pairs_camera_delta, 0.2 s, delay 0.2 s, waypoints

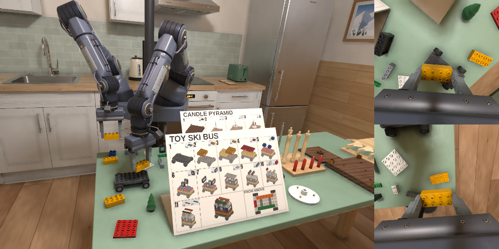R -340 45 997, -6 94 35, -95 5 -31, 62. L -177 148 851, -6 94 35, -64 23 -74, 62. Base. Camera 1298, 6 -94 -34

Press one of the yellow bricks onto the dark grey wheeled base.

R: position x=+0 y=+1 z=+0 rotation rx=-0.1 ry=-0.8 rz=-0.3 grip=-10 | L: position x=-57 y=+13 z=-16 rotation rx=-2.0 ry=+26.3 rz=+9.9 grip=-9
